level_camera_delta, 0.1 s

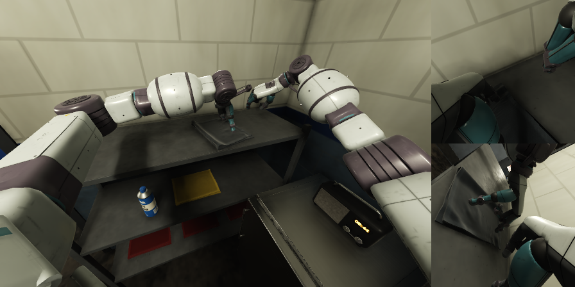R 212 252 745, -12 84 54, -99 -10 -6, 31, tips 21 23 153, 22 94 155, 9 54 93. L 63 317 685, 22 97 9, 30 2 -95, 85, tips 21 14 152, 22 -129 153, 8 -54 93. Head 25 33. Camera 1563, 0 54 84, 100 0 0

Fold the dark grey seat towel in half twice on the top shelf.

R501499500500500500500t499500500i500500499m500500500 L478507500499501500501t500499500i500500500m500500500
